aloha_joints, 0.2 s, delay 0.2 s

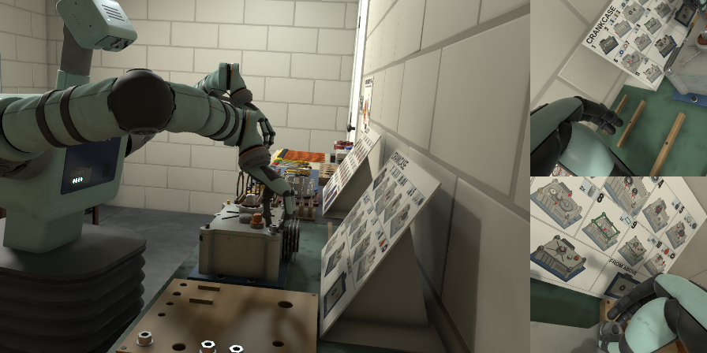R joints 112 34 -87 97 106 -112 147, 530 -6 985, -1 -1 -100, 91 -41 0, 18, tips 12 24 105, 18 53 105, 3 56 106. L joints -32 93 71 129 125 -90 54, 365 362 1092, 1 0 -100, -98 19 -1, 66, tips 13 0 105, 20 -79 106, 5 -78 105. Torso joints 203. Camera 741 -872 1241, -26 95 -18, 96 28 6
[-0.555, 1.627, 1.238, 2.256, 2.179, -1.565, 0.935, 0.82, 0.013, 0.000, 0.105, 0.020, -0.079, 0.106, 0.005, -0.078, 0.105, 1.957, 0.596, -1.513, 1.690, 1.857, -1.951, 2.571, 0.22, 0.012, 0.024, 0.105, 0.018, 0.053, 0.105, 0.003, 0.056, 0.106, 0.203]

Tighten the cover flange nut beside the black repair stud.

[-0.555, 1.625, 1.237, 2.254, 2.179, -1.565, 0.931, 0.82, 0.013, 0.000, 0.105, 0.020, -0.079, 0.106, 0.006, -0.079, 0.105, 1.656, 0.794, -1.213, 1.850, 1.529, -1.499, 1.495, 0.35, 0.013, 0.019, 0.105, 0.018, 0.059, 0.105, 0.003, 0.061, 0.105, 0.203]
